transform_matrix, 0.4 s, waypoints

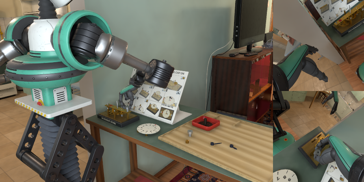R 403 22 921, 0 -2 -100, -29 96 -2, 16, tips 16 32 124, 24 61 125, 6 65 125, -9 41 57, -21 41 52. L 228 381 942, 0 1 -100, -100 0 0, 96, tips 15 12 123, 21 -106 124, 4 -106 125, -13 -107 122, -28 -104 102. Base. Camera -470 -890 1390, 69 66 -29, 68 -73 -5
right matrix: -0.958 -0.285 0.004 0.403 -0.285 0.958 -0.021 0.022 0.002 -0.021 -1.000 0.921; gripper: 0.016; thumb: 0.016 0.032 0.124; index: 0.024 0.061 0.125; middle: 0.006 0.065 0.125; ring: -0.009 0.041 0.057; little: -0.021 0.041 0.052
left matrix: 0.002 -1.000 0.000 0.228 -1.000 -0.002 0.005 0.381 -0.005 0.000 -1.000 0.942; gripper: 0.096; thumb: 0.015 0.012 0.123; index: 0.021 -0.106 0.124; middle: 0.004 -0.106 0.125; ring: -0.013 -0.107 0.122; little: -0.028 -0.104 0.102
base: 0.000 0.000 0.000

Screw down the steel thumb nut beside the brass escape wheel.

right matrix: -0.866 0.500 0.002 0.402 0.500 0.866 -0.014 0.024 -0.009 -0.011 -1.000 0.919; gripper: 0.001; thumb: 0.017 0.046 0.119; index: 0.022 0.053 0.122; middle: 0.006 0.059 0.122; ring: -0.010 0.042 0.056; little: -0.021 0.041 0.051
left matrix: 0.002 -1.000 -0.001 0.229 -1.000 -0.002 0.006 0.381 -0.006 0.001 -1.000 0.941
